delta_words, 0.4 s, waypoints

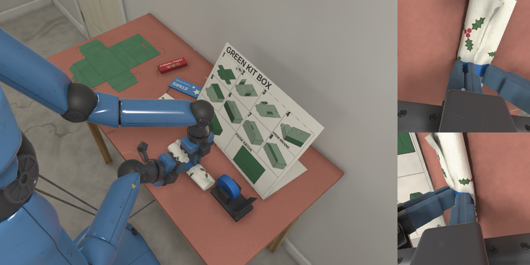R -46 890 506, 58 67 46, -52 75 -42, 0. L -11 889 533, -8 99 -7, -78 -11 -62, 6. Camera 919, 0 81 59, 100 0 0

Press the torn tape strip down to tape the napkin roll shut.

R right 1 down 7 away 1 tipaway 1 L left 1 down 3 tipaway 0 open 2
